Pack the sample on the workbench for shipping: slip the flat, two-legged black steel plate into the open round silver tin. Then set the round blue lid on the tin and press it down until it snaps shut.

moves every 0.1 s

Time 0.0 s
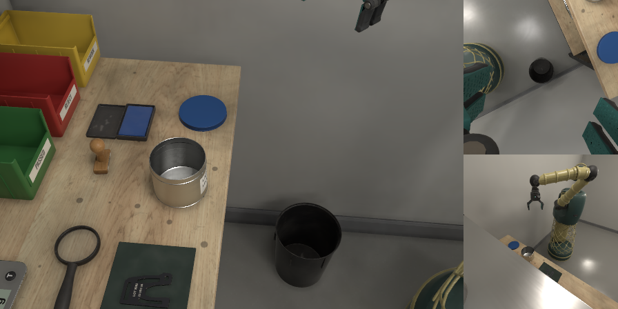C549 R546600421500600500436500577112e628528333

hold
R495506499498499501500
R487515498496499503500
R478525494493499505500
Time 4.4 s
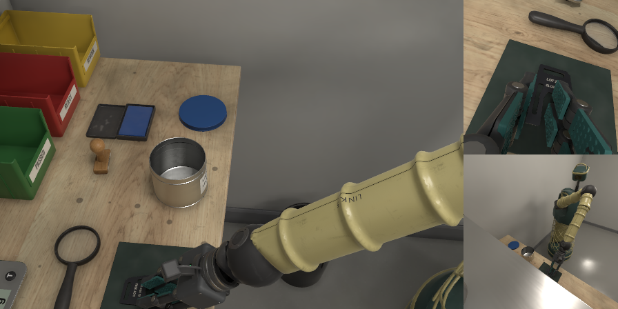C549 R469680330430571506509500600018e599559323

R500501500500500500477
hold
hold
hold
R500489504500501499500
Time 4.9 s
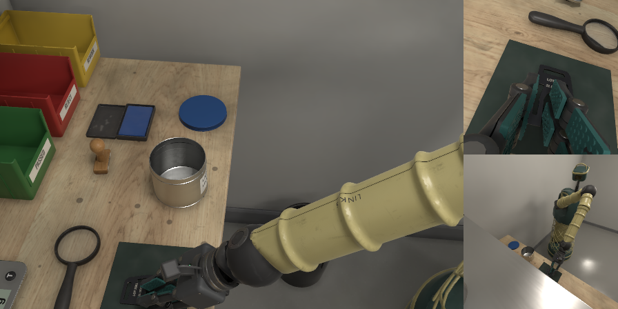C549 R469680330430571506509500600017e599559323

R500476511500502497500
R499468519500503493500
R499467525500504490500
R499468529500505488500e480462578
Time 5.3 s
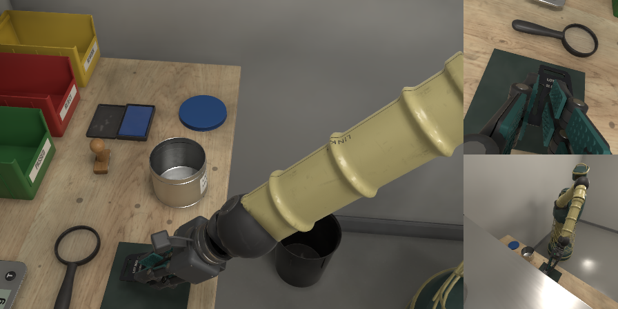C549 R469668338437577510514499599017e594544344

R499467535500505487500e483470577
R499465539500505487500
R500466543499504488500
R500469546498503489500
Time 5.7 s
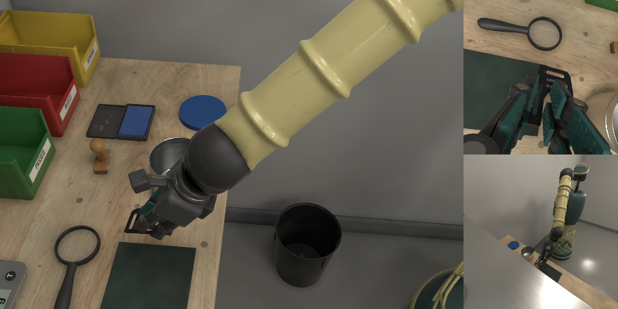C549 R469654354453587513520496598017e588533376

R501472546497503487500
R502475545496503485500
R503480542495502483500
R504486539494502483500
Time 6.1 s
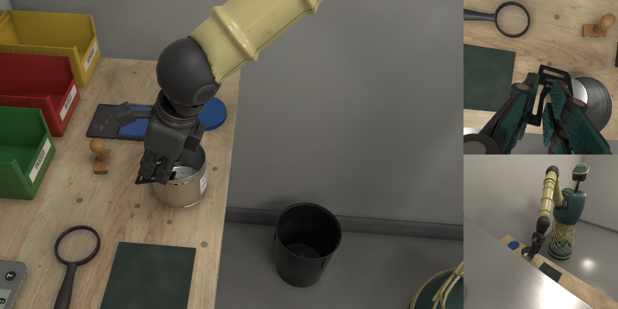C549 R470644374473596509523497597017e584531406

R505492537494503483500e486517552
R507496533495502484500
R507501529496502486500
R506504519497502490500
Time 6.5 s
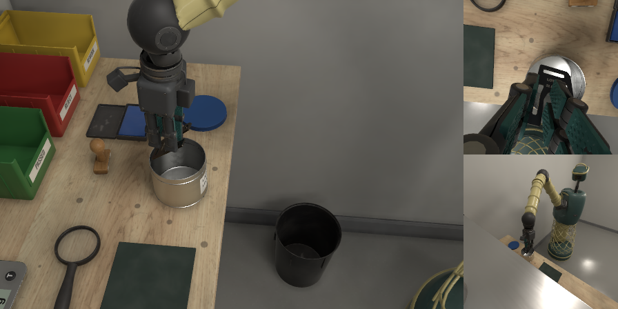C549 R472642389496600501526500597017e579538424

R504503508
hold
hold
hold
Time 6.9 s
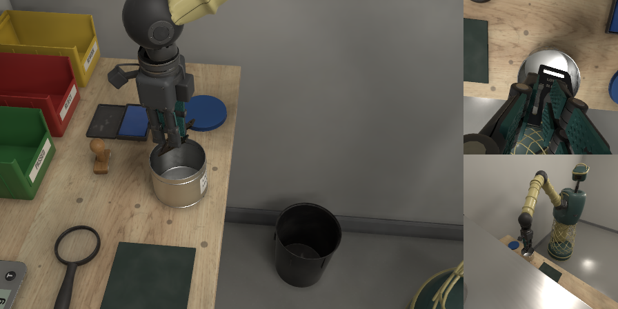C549 R473643391500600500527500596017e578540426

R501499500
hold
hold
R501498500
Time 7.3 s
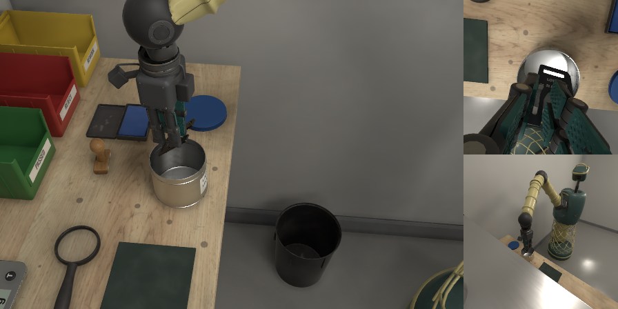C549 R473643391500600500527500596017e579540426

hold
R501499500
hold
R501500499
R501508500
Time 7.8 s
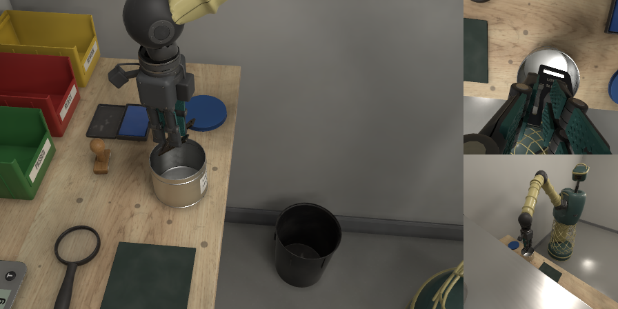C549 R473643391500600500527500596017e579540426

R501518500
R501528500
R501533500
R501534500
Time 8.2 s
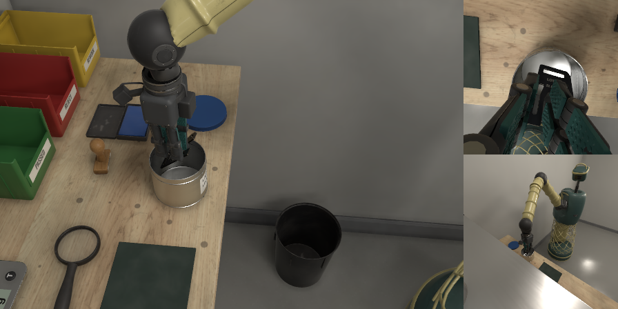C549 R473655391500600500527500596017e575543425

R501533500e489514502
R501528499
R501522500
R501514499
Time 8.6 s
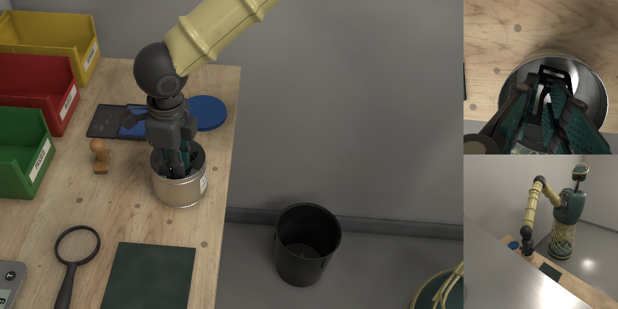C549 R473668391500600500527500596017e571549425

R502508499
R501503499
R501500500500500500515
R501499500500500500508
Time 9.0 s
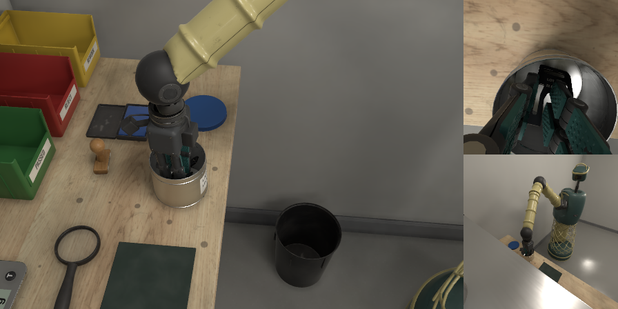C549 R473670391500600500527500596018e570550425

hold
hold
hold
hold
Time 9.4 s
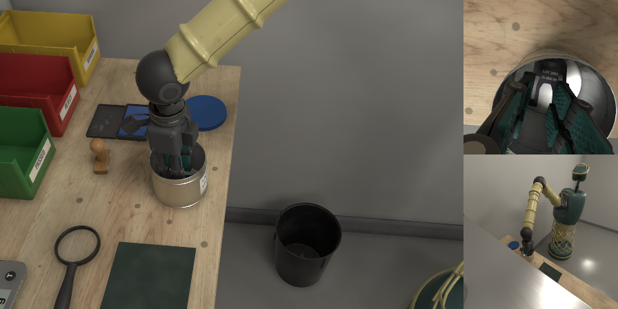C549 R473670391500600500527500596025e570550425

R500486499
R501472500
R503460502
R505457508500502500524
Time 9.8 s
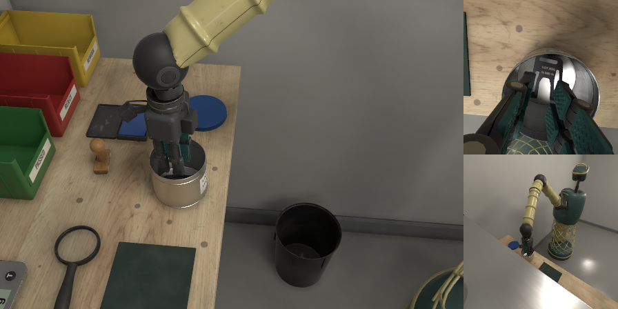C549 R474660391500600500527500596025e574545425

R510468524500507500500e519483518
R515484539500512500540e519485524
R517497545500516499527e517487521
R517503542500517499525e514489516
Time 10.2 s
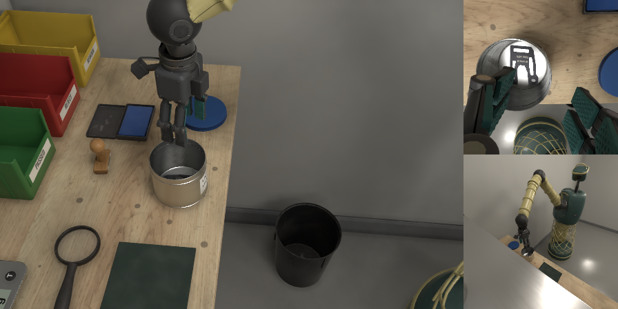C549 R479651406500600499542501591070e582538434

R516510537501518500500e511493512
R515514534501518500528
R514519533500518500500
R513523533500518499512
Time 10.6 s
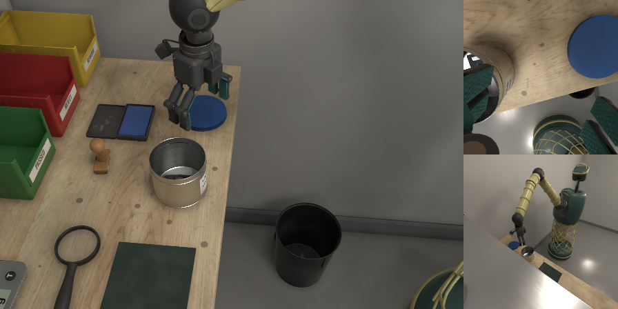C549 R486657422499600499565501576110e586535439

R513529532501517499500
R513531530501516500500
R511528525501512500500
R509522519500508500500e496507507
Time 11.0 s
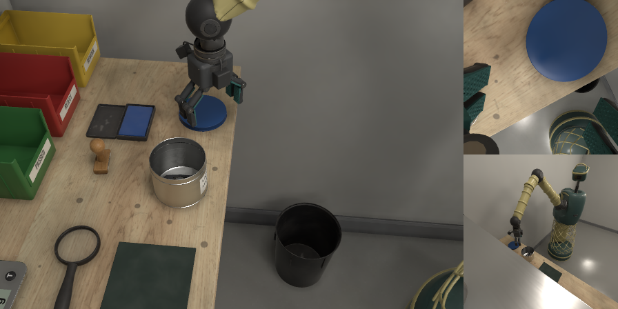C549 R491670435500600500581500558112e585538441

R505512510e498504506
Re500501502
R501498499
R501498499501500500500
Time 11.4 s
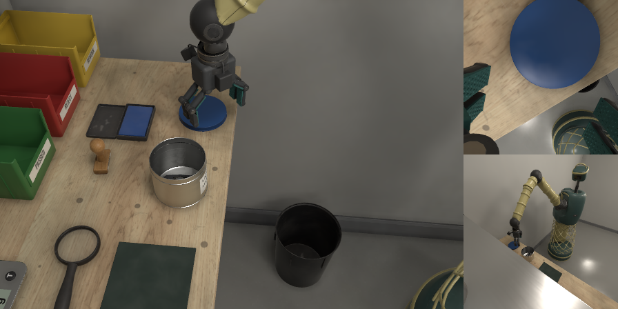C549 R492674438500600499583500556112e584539443

R501500499
R502508499
R502517499
R501525500
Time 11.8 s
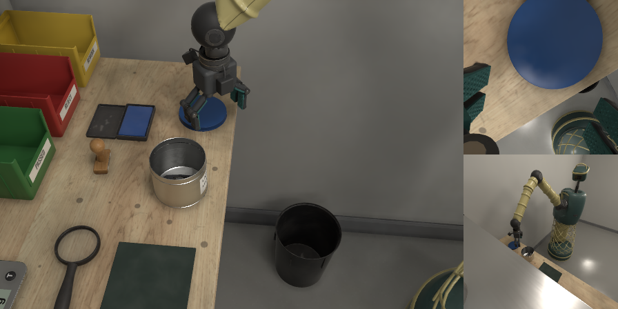C549 R492677438500600500583500556112e582540442

R501527501
R500521501e491512505
R500514502
R499507504
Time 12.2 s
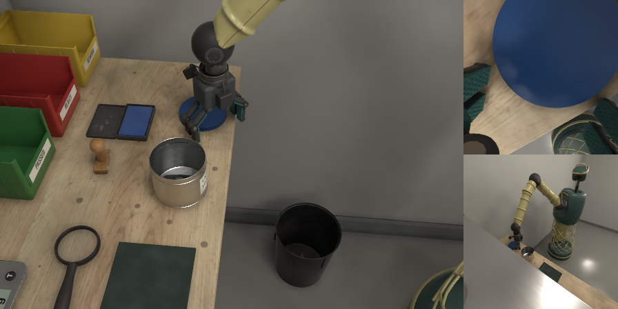C549 R492687439501600500583499556112e578546443

R497501505
R496499505
R497499505
hold
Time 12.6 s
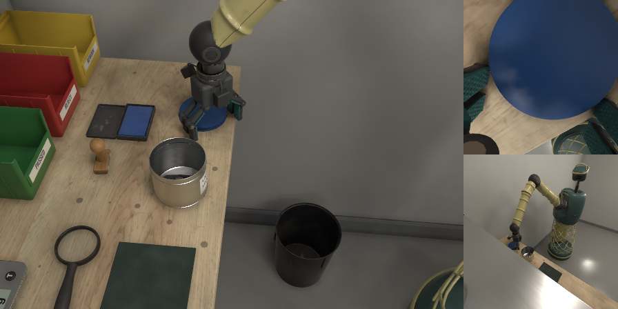C549 R490688441500600500583500556112e577547444

hold
R501499499500500500490
hold
hold
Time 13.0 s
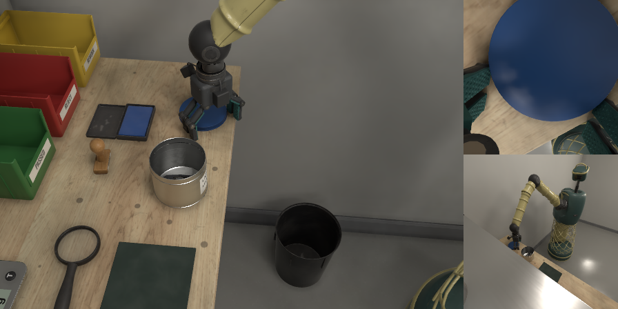C549 R490688441500600500583500556110e577547444

hold
hold
R500499500500500500490
hold
hold
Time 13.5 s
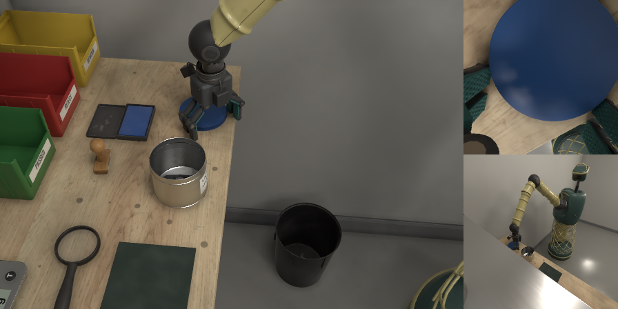C549 R490688441500600500583500556109e577547445

hold
R501488498
R500475496
R499464489
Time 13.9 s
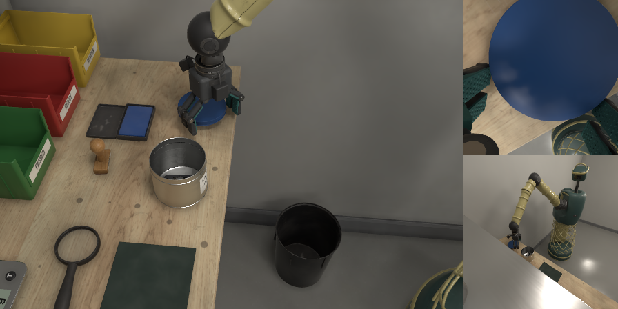C549 R490681440500600500583500556109e579544444

R499459481e513481490
R498457475e513482488
R498458472e511484486
R497462467e507488484
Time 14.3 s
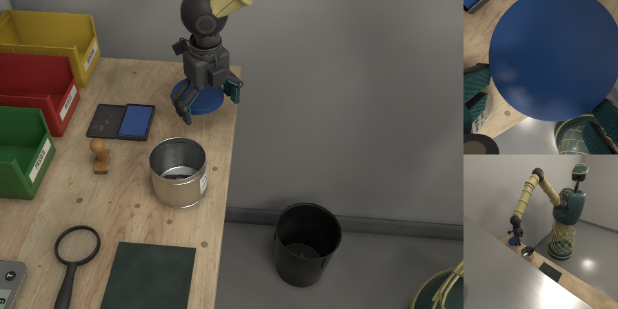C549 R488663429500600500583500556109e586535437

R495469462e502491481
R493478458e498496478
R491485457e496498476
R491494456e494501475
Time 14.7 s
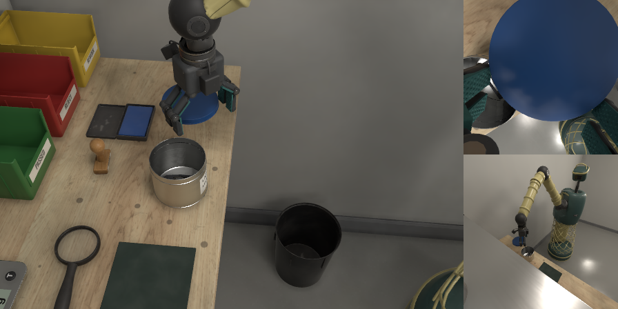C549 R485654411500600500583500556109e586532427

R492497454e493502474
R494498453e492503472
R494498453e492504473
R495500461e493505478
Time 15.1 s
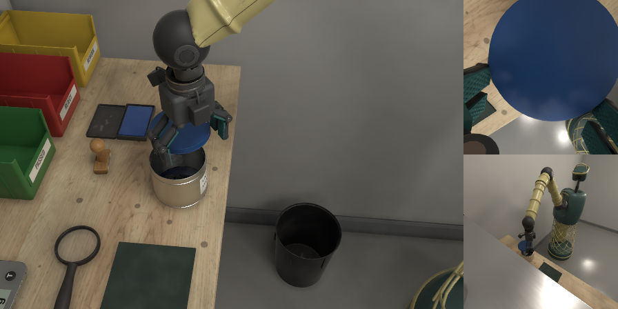C549 R482654390501600500583499556109e582533414

R496501472e495504484
R497500486
R500499495
hold
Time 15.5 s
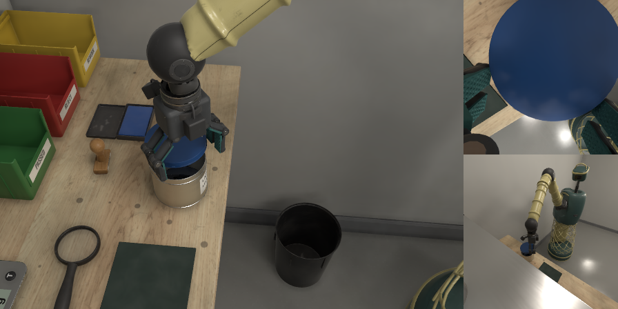C549 R481654385500600500583500556109e581535410

hold
R501508500
R501516500
R500519500
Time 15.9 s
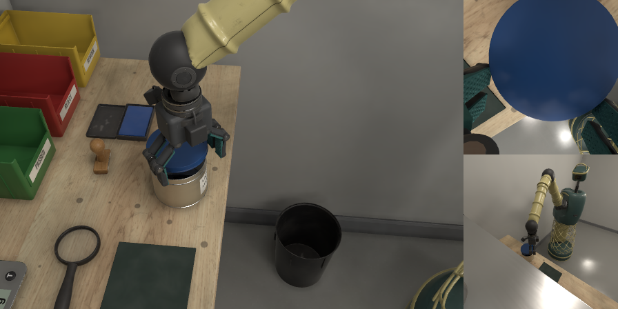C549 R481658385500600500583500556109e580536409

R500518500
R501514500
R501509499
R501507499
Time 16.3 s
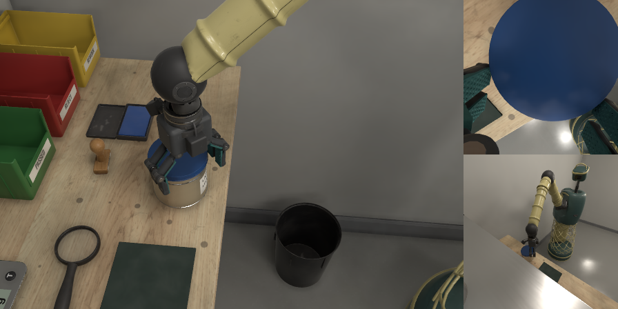C549 R481664385500600500583500556109e577538408

R501506500
R501503500
hold
hold
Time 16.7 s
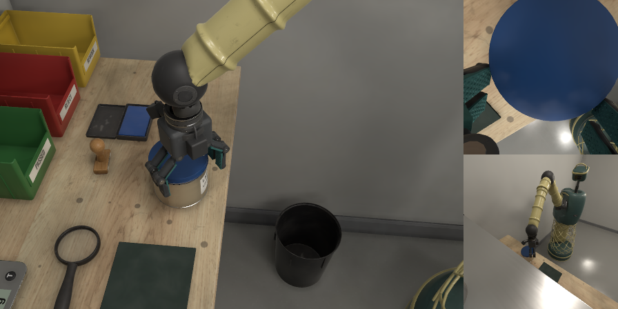C549 R481666385500600500583500556109e577539408

hold
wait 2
R501500500500500500514
hold
R501499498
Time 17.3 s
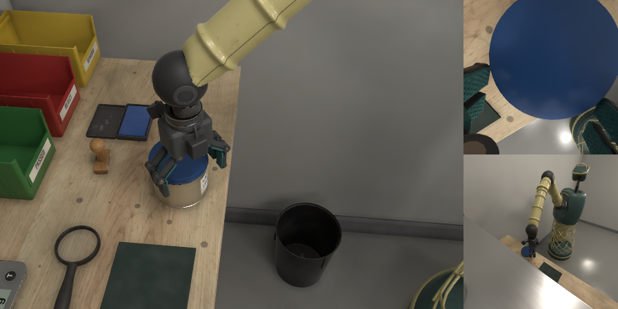C549 R481666385500600500583500556112e577539408

R503497496
R504494495
R503489496
R501484499
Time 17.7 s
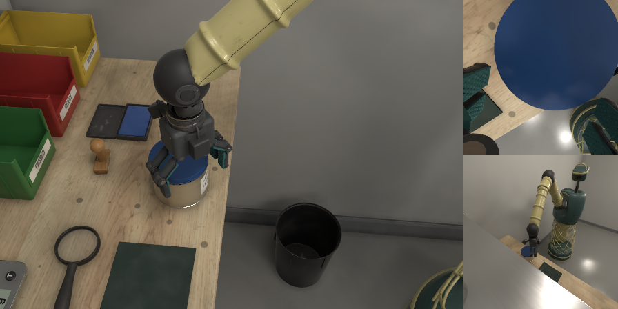C549 R482663383500600500583500556112e578538407

R499481502e506493505
R499484502e505495506
R500492501
hold
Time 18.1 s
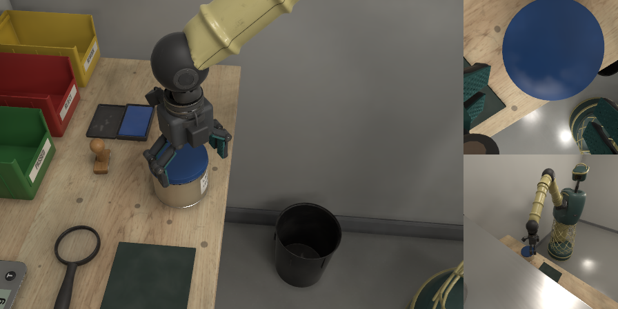C549 R482657384500600500583500556112e580536409

hold
R496496506500500500472
R492492513500500500460
R490494517500500500460
